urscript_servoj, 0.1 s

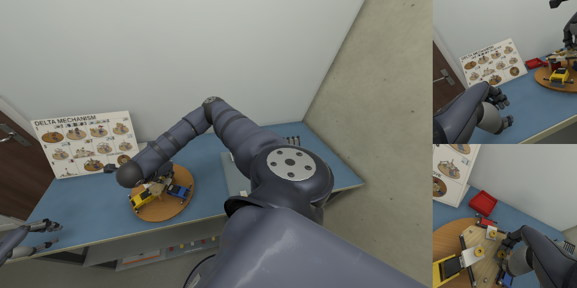R joints 78 37 -101 115 54 -109 146, 462 -203 127, 0 0 -100, 40 -92 0, 12, tips 15 33 124, 24 60 125, 7 60 125, -10 42 56, -22 42 51. L joints 35 30 -30 74 89 -56 -38, 612 143 101, -1 -47 -88, -68 65 -34, 20, tips 15 -30 124, 21 -64 126, 4 -64 125, -12 -65 122, -27 -67 110. Torso joints 798. Base. Head -55 46. Camera 95 -67 661, 40 -57 -72, -82 -57 0
servoj([1.3693, 0.6481, -1.7542, 2.0118, 0.9367, -1.9109, 2.5415]) # right
rq_move(224) # right
set_thumb([0.015, 0.033, 0.124]) # right
set_index([0.024, 0.060, 0.125]) # right
set_middle([0.007, 0.060, 0.125]) # right
set_ring([-0.010, 0.042, 0.056]) # right
set_little([-0.022, 0.042, 0.051]) # right
servoj([0.6174, 0.5308, -0.5253, 1.2834, 1.5603, -0.9849, -0.6701]) # left
rq_move(202) # left
set_thumb([0.015, -0.030, 0.124]) # left
set_index([0.021, -0.064, 0.126]) # left
set_middle([0.004, -0.064, 0.125]) # left
set_ring([-0.012, -0.065, 0.122]) # left
set_little([-0.027, -0.067, 0.110]) # left
set_torso([0.798])
set_base([0.000, 0.000, 0.0000])
set_head([-0.9680, 0.7981])

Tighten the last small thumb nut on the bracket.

servoj([1.3997, 0.6473, -1.7850, 2.0142, 0.9517, -1.8909, 2.5392]) # right
rq_move(255) # right
set_thumb([0.018, 0.043, 0.121]) # right
set_index([0.023, 0.055, 0.123]) # right
set_middle([0.006, 0.054, 0.123]) # right
set_ring([-0.011, 0.042, 0.056]) # right
set_little([-0.021, 0.041, 0.051]) # right
servoj([0.6184, 0.5307, -0.5257, 1.2832, 1.5599, -0.9852, -0.6692]) # left
rq_move(203) # left
set_little([-0.027, -0.068, 0.110]) # left
set_base([0.000, 0.000, -0.0002])
